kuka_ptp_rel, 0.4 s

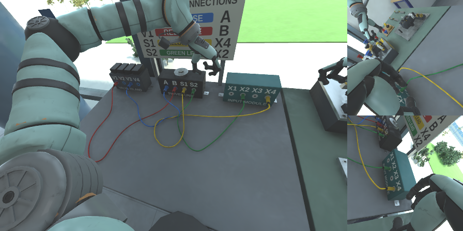R joints 112 57 -86 80 135 -63 -2, 618 -92 183, 0 0 -100, 48 87 0, 23, tips 14 15 91, 14 64 92, 6 37 62. L joints 112 80 -91 93 -65 73 109, 543 224 187, 0 1 -100, -21 98 1, 11, tips 14 -23 91, 14 -56 91, 5 -36 62. Torso joints 166. Base. Head 36 39. Camera 181 51 457, 47 46 -75, 57 -81 -14

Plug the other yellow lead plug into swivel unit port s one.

R: GRIP(23.3)
L: PTP_REL {A1 0.49, A2 -0.60, A3 0.20, A4 0.03, A5 -0.21, A6 -0.02, A7 1.01}
